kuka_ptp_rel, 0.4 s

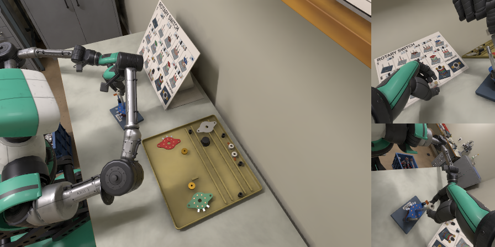R joints 130 18 -70 81 127 -87 -48, 491 68 156, 9 6 -99, -49 87 0, 6, tips 17 33 124, 16 63 125, 7 45 62, -10 43 56, -22 42 51. L joints 113 97 -79 134 74 -20 35, 569 224 78, 50 -43 -75, -75 22 -63, 20, tips 15 -30 124, 21 -64 125, 4 -65 125, -12 -65 122, -27 -67 109. Torso joints 52. Base. Camera 432 -577 806, 27 51 -82, 89 -45 2

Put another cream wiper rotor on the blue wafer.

R: PTP_REL {A1 1.04, A2 0.90, A3 -1.38, A4 0.96, A5 0.54, A6 1.49, A7 1.01}
R: GRIP(0.0)
L: PTP_REL {A1 0.17, A2 0.06, A3 0.22, A4 0.04, A5 0.40, A6 -0.17, A7 -0.22}
L: GRIP(20.0)
SET_torso({t1 -1.0})
